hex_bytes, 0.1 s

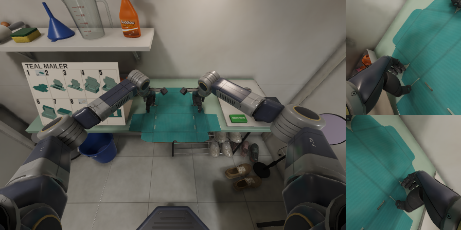R 138 541 531, 13 98 -15, -16 17 97, 47, tips 15 16 124, 21 77 125, 4 78 125, -12 79 122, -27 80 110. L -127 541 531, -13 98 -15, -19 -18 -97, 46, tips 15 -16 124, 21 -77 125, 4 -78 126, -12 -78 122, -27 -81 109. Base. Head 0 49. Camera 562, 0 75 66, 100 0 0

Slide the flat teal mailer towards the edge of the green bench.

8127ED80F8008008008248008008008008008008008008008008008008008008007FA81C808800800800854800800800800800800800800800800800800800800800800800800800800
